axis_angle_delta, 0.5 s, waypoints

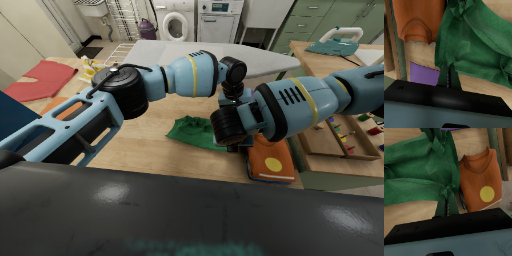R 388 -135 899, 24 -37 -90, -9 -93 36, 4. L 517 -149 901, -10 -35 -93, 9 93 -36, 4. Base. Head 6 57. Camera 168 7 1331, 54 5 -84, 10 -100 0

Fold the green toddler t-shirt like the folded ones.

right position: -0.5 -3.7 2.2; rotation: -0.99 -0.11 0.13 6.8; gripper: 0.4
left position: -0.5 -3.5 2.1; rotation: -0.96 0.27 -0.07 6.6; gripper: 0.5
base: 0.0 0.0 0.0
